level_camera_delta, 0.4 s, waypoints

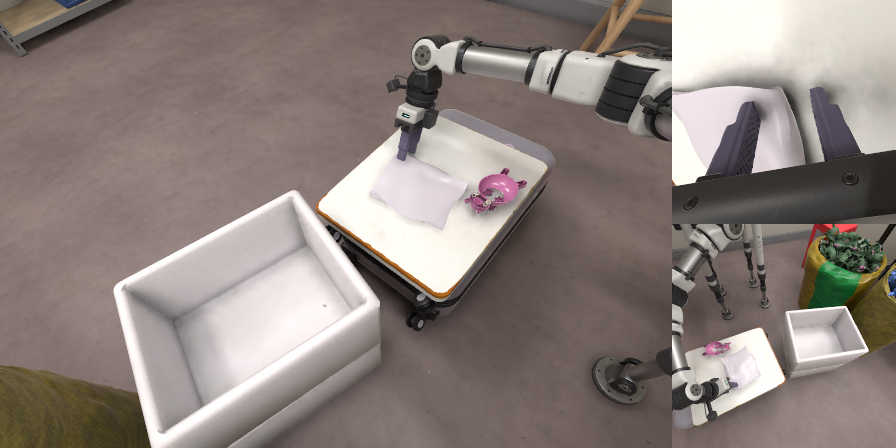R 106 626 629, -20 94 -27, 57 34 74, 42. Camera 897, -9 82 56, 99 11 0

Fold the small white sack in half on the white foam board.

R498502498500500500485
